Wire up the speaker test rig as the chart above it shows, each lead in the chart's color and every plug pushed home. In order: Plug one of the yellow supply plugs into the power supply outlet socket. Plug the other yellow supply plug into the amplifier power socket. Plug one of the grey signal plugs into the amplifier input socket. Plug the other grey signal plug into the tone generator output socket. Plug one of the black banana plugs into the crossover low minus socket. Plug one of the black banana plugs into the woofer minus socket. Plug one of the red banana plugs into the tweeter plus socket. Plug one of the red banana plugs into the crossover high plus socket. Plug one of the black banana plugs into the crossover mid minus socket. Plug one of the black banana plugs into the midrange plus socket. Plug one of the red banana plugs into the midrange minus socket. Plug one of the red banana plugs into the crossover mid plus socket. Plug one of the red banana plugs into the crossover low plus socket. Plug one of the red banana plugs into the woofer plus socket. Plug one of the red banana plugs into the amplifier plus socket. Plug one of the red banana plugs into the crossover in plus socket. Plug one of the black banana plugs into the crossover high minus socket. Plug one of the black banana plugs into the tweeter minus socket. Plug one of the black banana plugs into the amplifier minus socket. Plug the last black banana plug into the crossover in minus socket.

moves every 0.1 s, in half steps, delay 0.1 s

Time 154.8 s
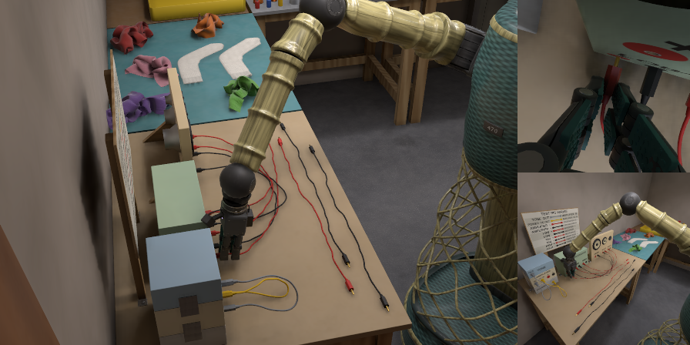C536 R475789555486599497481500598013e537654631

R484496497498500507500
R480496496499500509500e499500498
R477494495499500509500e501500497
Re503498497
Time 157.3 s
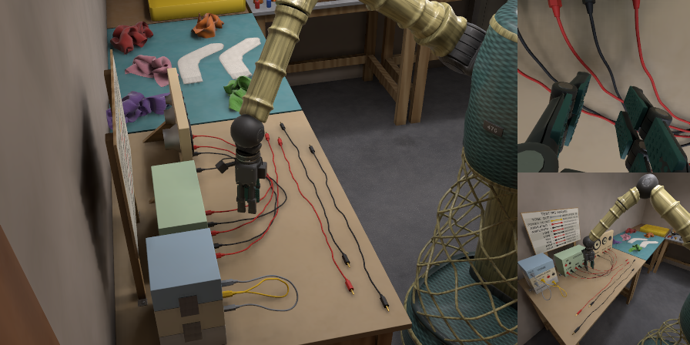C536 R489777595498600500522501598040e542631659

R522490629501550497500e529456558
R520492630502552499500e531460551
R520492628502552499500e530464549
R520494630502550499500e528468550
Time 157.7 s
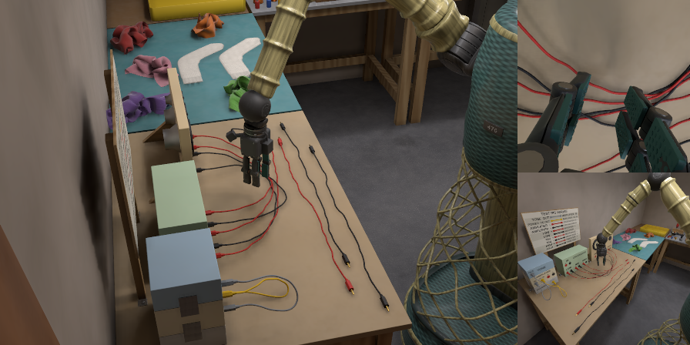C536 R493775623499600500556501583040e548621672

R518494629502550499500e526472548
R518496629502550499500
R516498629502548499500
R516500629502544499500
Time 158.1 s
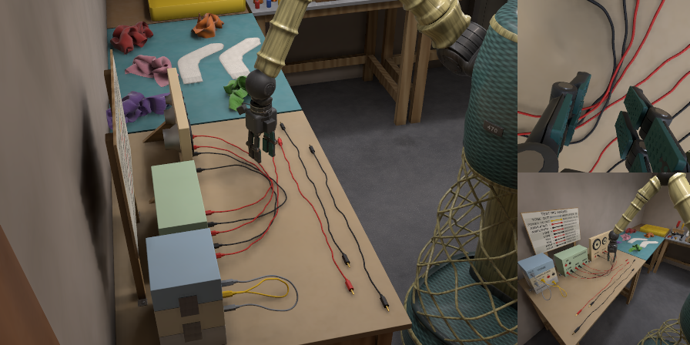C536 R497774651499600500583501556040e555615684

R516502629502540499500e518490557
R518508629502538499500e515496560
R516514623502534499500
R515522606502528499500
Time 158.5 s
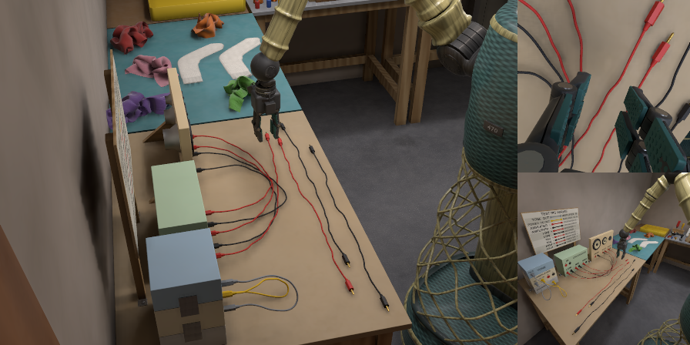C536 R501774679499600500596500528040e559612698

R512528582502520499500
R507530548502510499500
R503526524
R502516508
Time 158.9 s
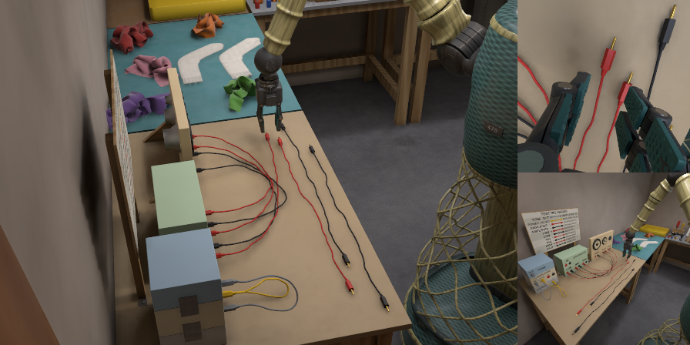C536 R503780697500600500599500513040e558615706

hold
hold
hold
hold
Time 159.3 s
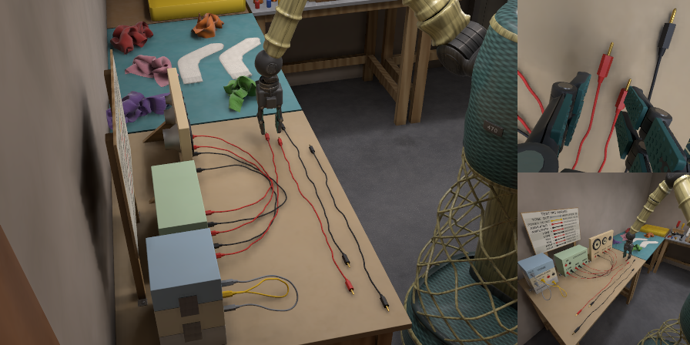C536 R503782698500600501599500513040e557616706

hold
R499498498
hold
R499498498
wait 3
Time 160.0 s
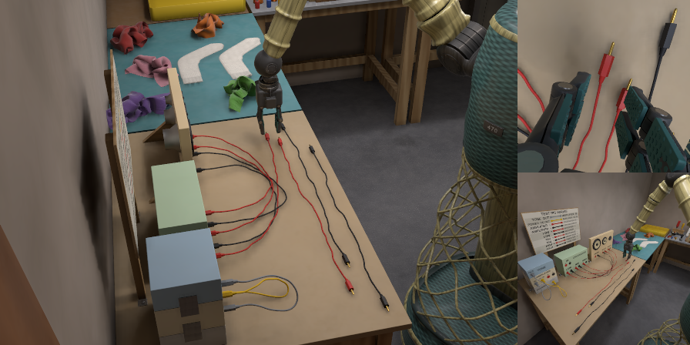C536 R503782698500600501599500513040e557616705

R498512501500500500482
R496526501498502501500
R494536500
R492538502500502500500
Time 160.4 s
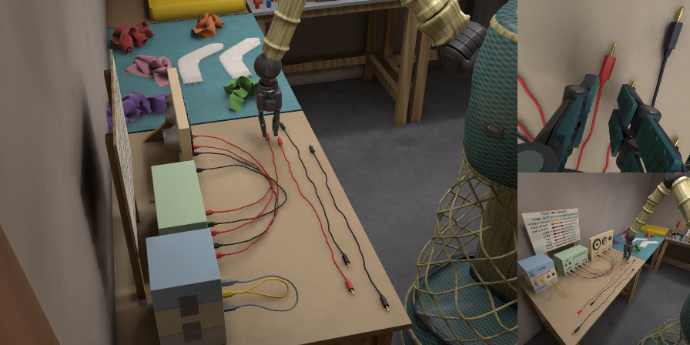C536 R503786698500600500599500512022e555619706

R496536501e476528503
R500532500e480526504
R502524499
R501516497
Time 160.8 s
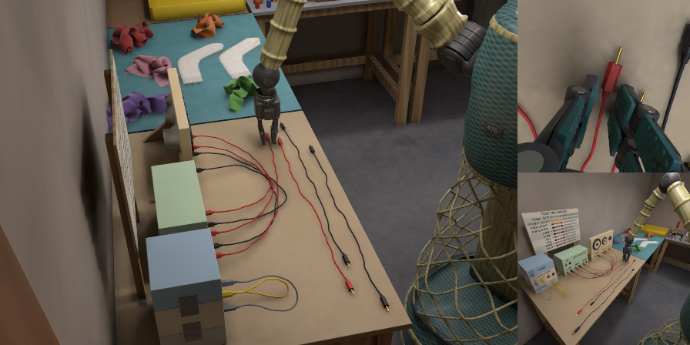C536 R502794698500600501599499511022e549625706

R501508497
hold
R502502499500500500478
hold
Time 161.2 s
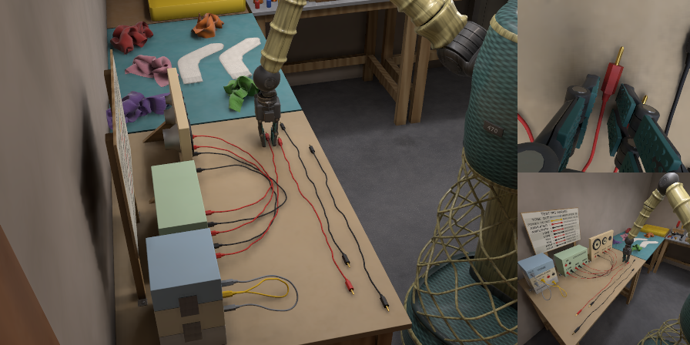C536 R502795698500600500599500511022e548626705

hold
hold
hold
hold
R499486498
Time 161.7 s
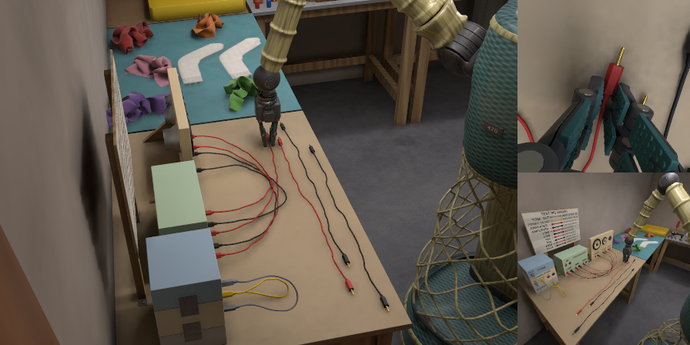C536 R502795698500600501599500511013e548626705

R498470494500498500500
R494454489503488501500
R492444482503476501500
R482440464504464501500
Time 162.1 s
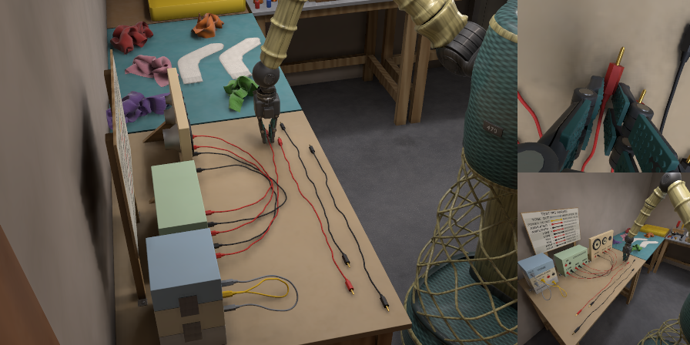C536 R501790697500600501599500515013e551622704

R471444448504454501500e520474489
R465458438506448500500e508486487
R467474435505444503500
R469490434503446503500
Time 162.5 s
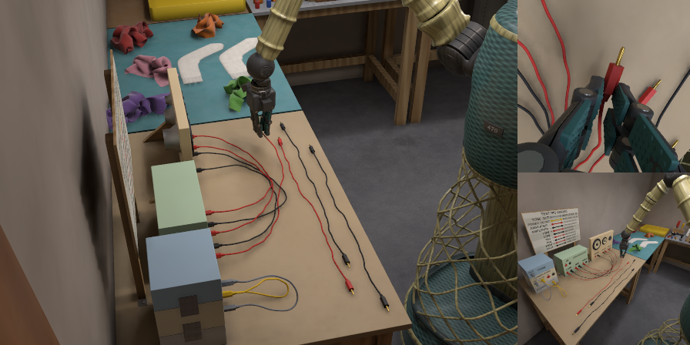C536 R495778687498600504589500546013e555617702

R469496434503444501500
R469502436501444502500e480522502
R470506438499446503500e477528514
R470512440498446501500e473534515
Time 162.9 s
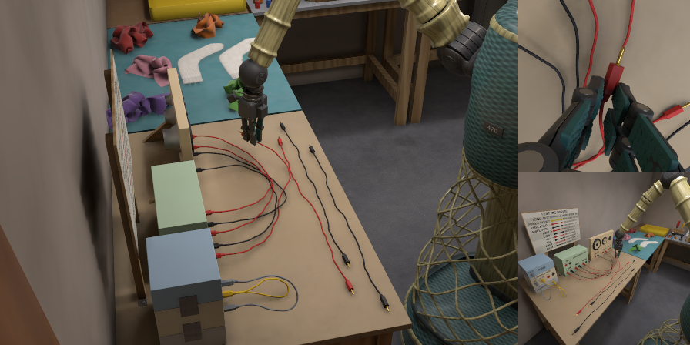C536 R488777673495600505561499579013e552620699

R468514439500446500500e470538512
R467520437500446500500
R465522438500446500500
R457526436498446501500
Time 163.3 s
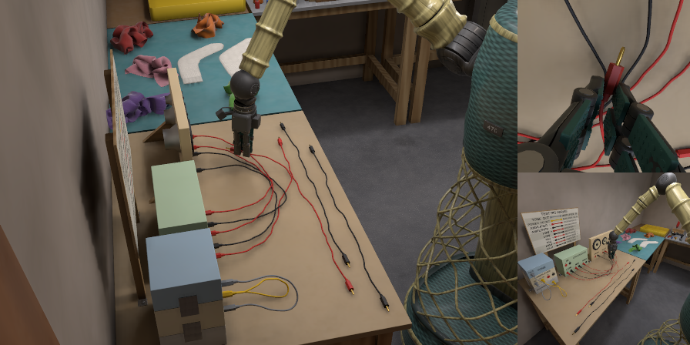C536 R481781659494600502524499597013e545628701

R451530438498448501500e458564505
R448528449498456501500e461562504
R450522463499468503500e469552502
R459512475499482503500
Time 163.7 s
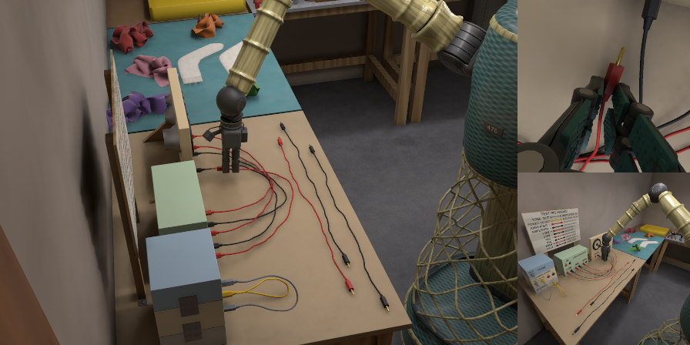C536 R471787647494600500486500599013e536641701

R468504485
R483500493
hold
hold
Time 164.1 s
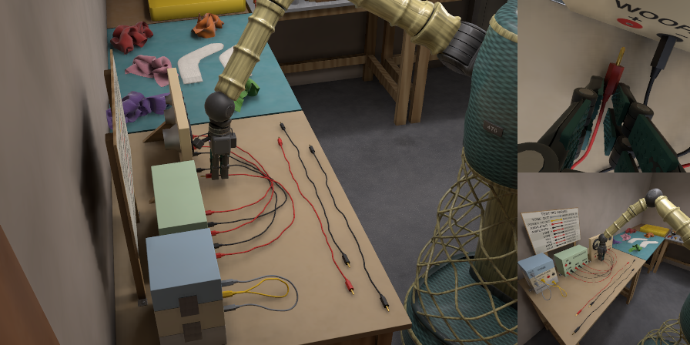C536 R464789643493600498479500598013e533647700

hold
hold
hold
R493500498500498500500
R486500496502496499500
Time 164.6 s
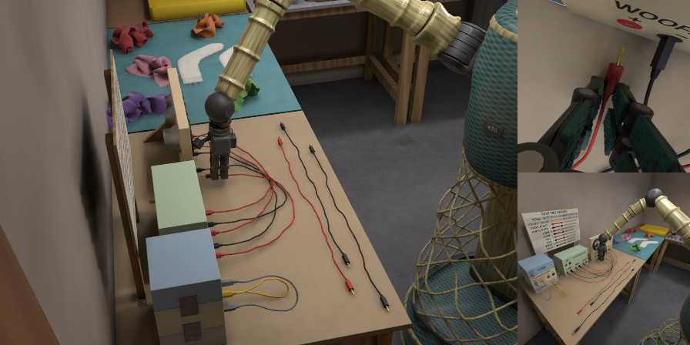C536 R464789643493600498479500598013e533647700

R482500495
R481498493
R484498495
R486500496499500503500
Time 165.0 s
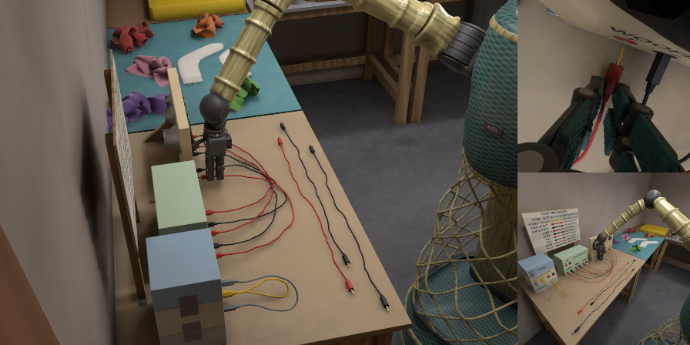C536 R460789642493600499477499597013e532649699

R491498497496500508500
R495496497496500514500
R496494499496500520500
R495492497496500520500
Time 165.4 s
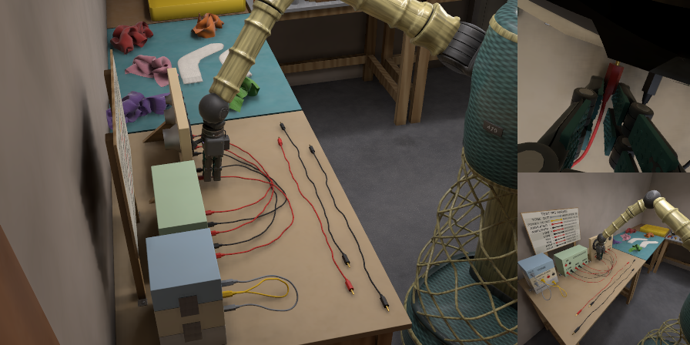C536 R458790642489599497477500597013e532648698

R497492497498500513500
hold
hold
R492494496499500504500
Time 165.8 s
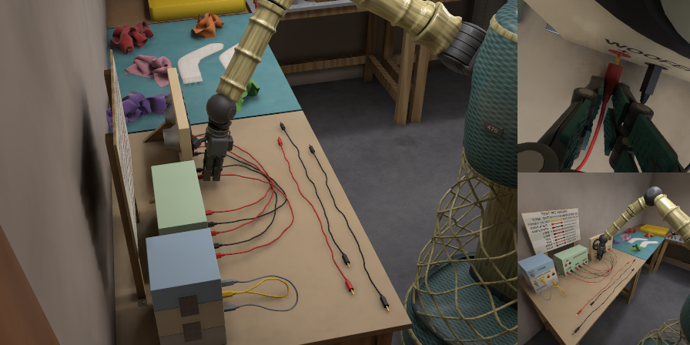C536 R458789642481598496477500597013e533644695

R486494496498500507500
R484496495498500507500e499502503
R486496494498500507500e498502501
R481494493498498507500e499498492
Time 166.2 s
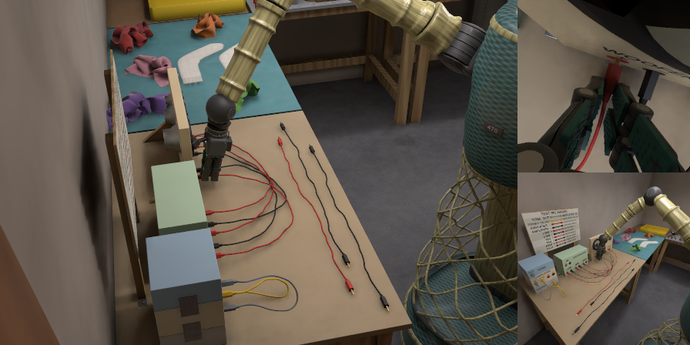C536 R456789642479598496477500597013e533645695

R479494494498500507500e501496489
R486494494498500507500
hold
hold
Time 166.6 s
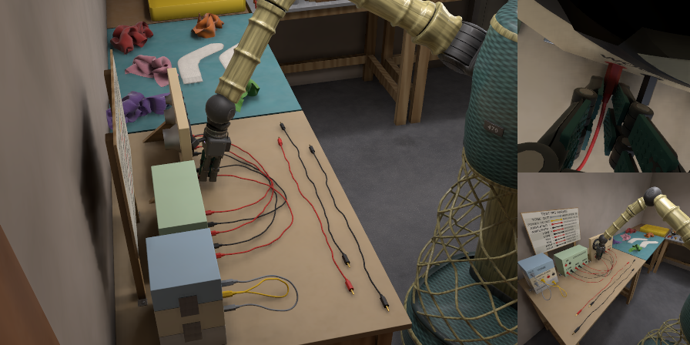C536 R455789641477597495477500597013e533645694

R493496498501500502500
R499498498500500500512
R500500500500500500500
R500500500
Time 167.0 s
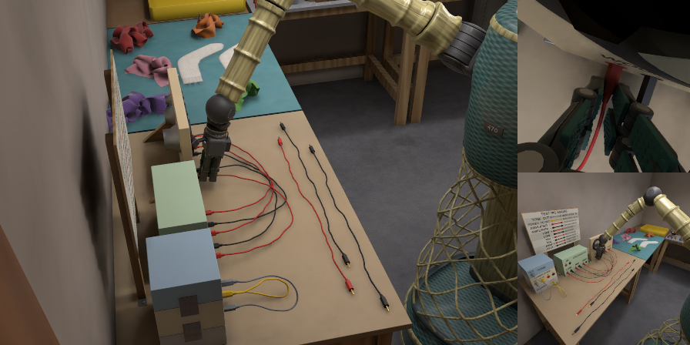C536 R455789641477597495477500597014e533645694

hold
R504496499
R512486498
R521474493500498500515
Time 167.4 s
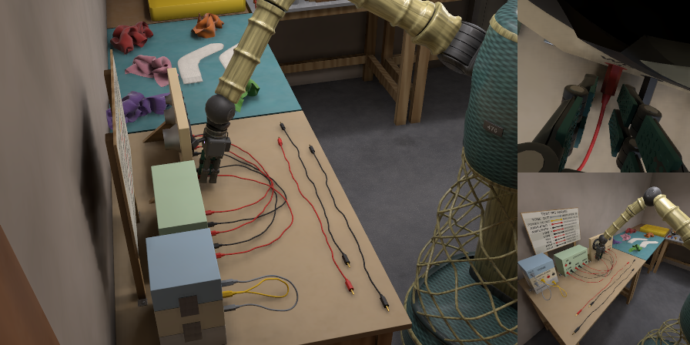C536 R455789641477597495477500597025e533644694

R541466478501494496500
R564464463505486488500e516478512
R578466442508478480500e509490510
R588472426509470474500
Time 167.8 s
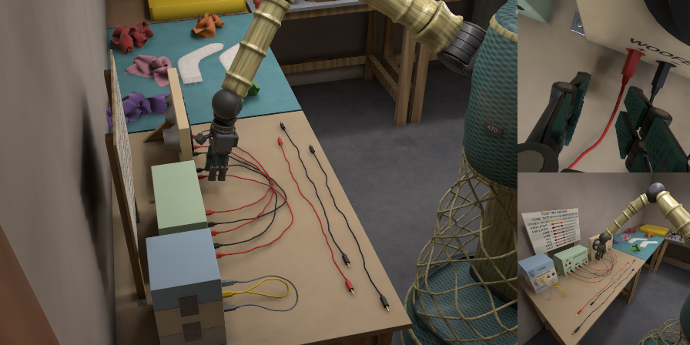C536 R464783637481598495472500596040e536639695

R588478415509464476500
R589482411508460480500e495500464
R588484407506456487500e497496459
R583488406503454495500e501492456
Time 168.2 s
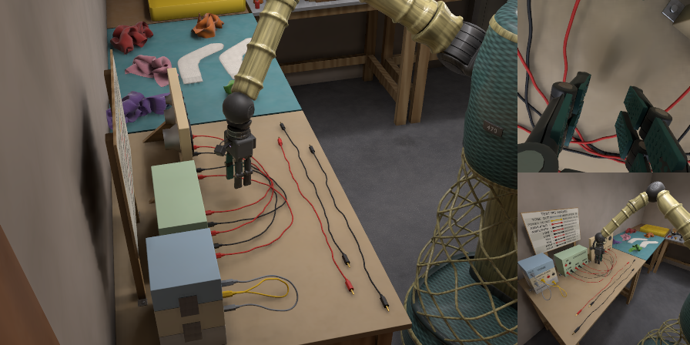C536 R482778620497600499448499586040e537638691

R579490405499454498500e501492451
R580490403499452498500e501494449
R580490403500450500500e501498445
R580492401500450500500e500500441
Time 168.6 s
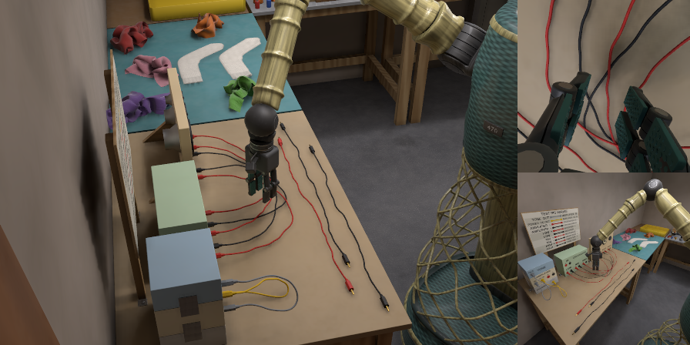C536 R500775600499600500422500563040e537636680

R576494402499452498500e500504439
R576496402499452498500e501506437
R576496402499452498500e501510432
R576498402500454500500e503512430
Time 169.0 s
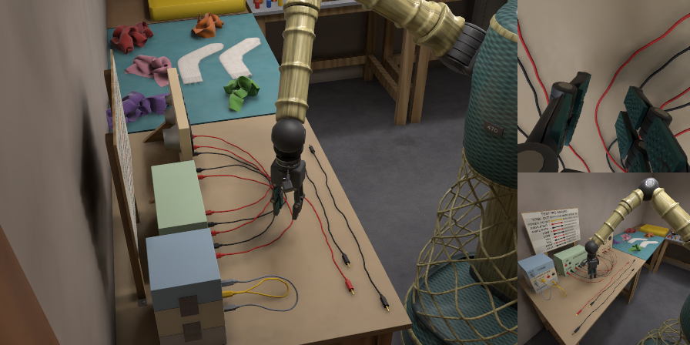C536 R517774578499600500405499530040e538636666

R575500400500456500500
R575504400499460498500
R573506401497464499500e509520422
R571512406497468499500e509524424
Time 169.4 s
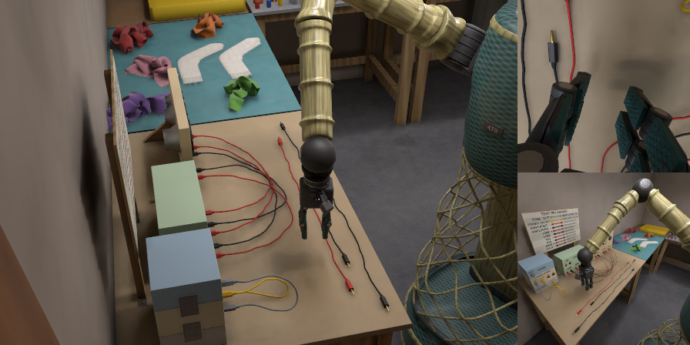C536 R533774557500600500400500497040e540638648

R562520419498474501500e510526427
R549528436498482501500
R531532461499490498500
R513528483
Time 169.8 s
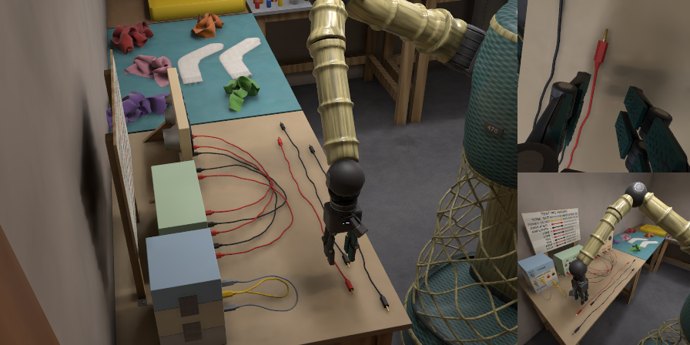C536 R547778539500600500403500477040e542644632

R503516495498500501500
R501504497
R502498499
R501500502
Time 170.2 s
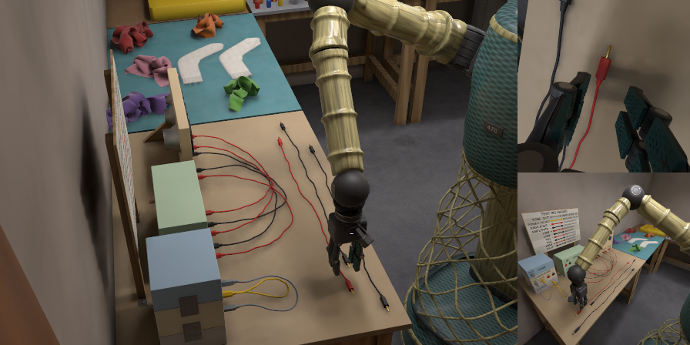C536 R549782537500600499403500475040e542646628

hold
hold
hold
R501500502
hold
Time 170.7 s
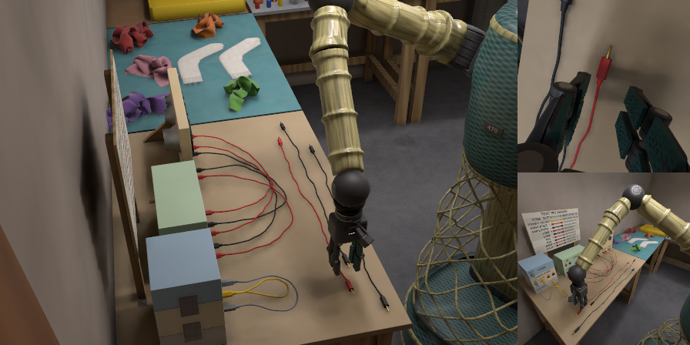C536 R549782537500600499403500475040e542646629

hold
hold
R504510501502500499482
R506524500
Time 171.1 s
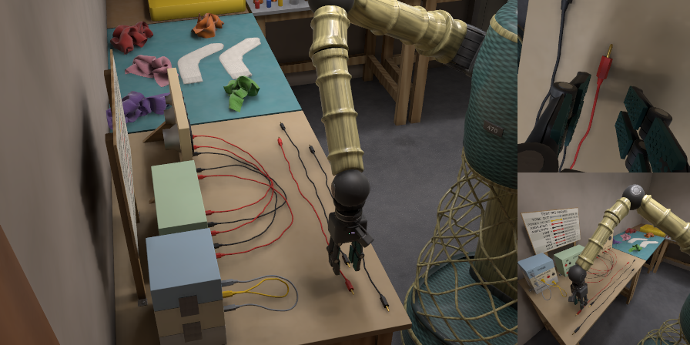C536 R549782537500600499403500475040e542646629

R508534499
R509538501500502500500
R505538503
R501534502e494522487
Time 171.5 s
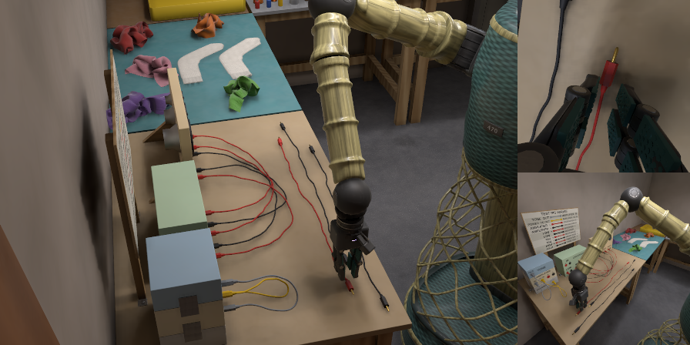C536 R550789538500600500403500476022e543649625

R500526500e493520492
R502518499
hold
hold
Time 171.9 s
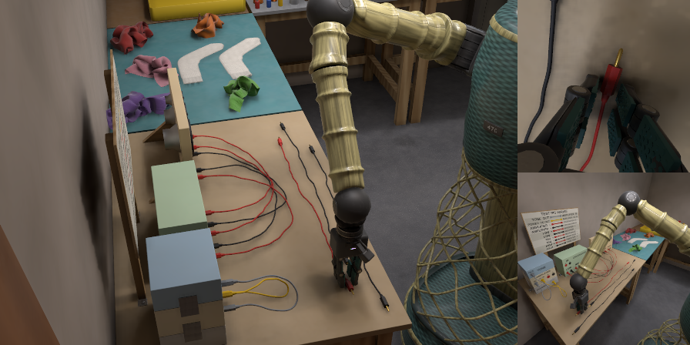C536 R550795538500600500403500476022e542652623

R500502500500500500478
hold
hold
hold
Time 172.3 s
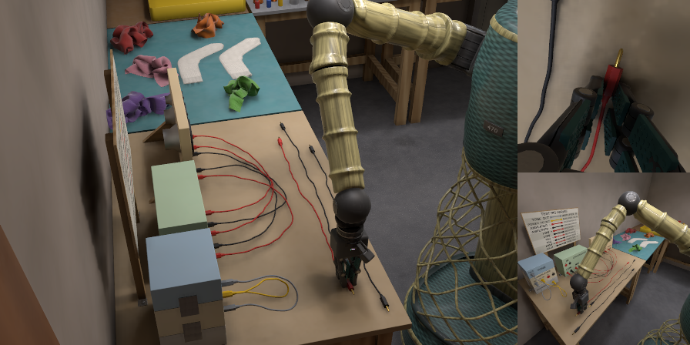C536 R550795538500600500403500476013e541653623

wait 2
R499484498
R497468499
R491452497500510500500
R482444495500524500500
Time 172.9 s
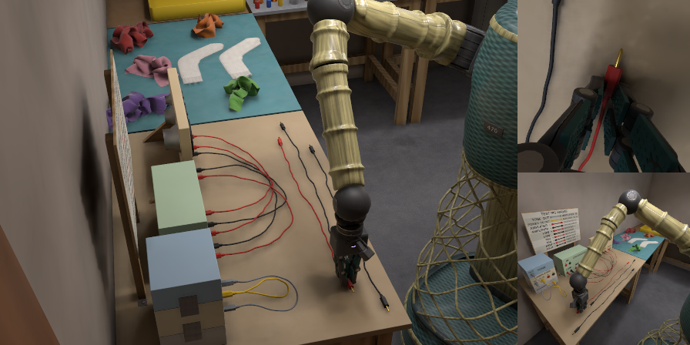C536 R550792537500600500403500476013e542650624

R465440490500538500500e507472521
R453442485500548500500
R445452484498552501500
R441464481498552501500
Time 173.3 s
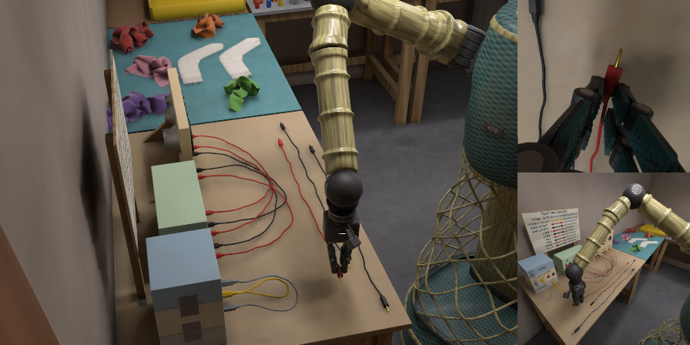C536 R543779536500600500400500503013e544644628

R441476481498552501500
R441482479498552501500e503502489
R441488479498552501500e502508487
R440490482501552502500e506508479
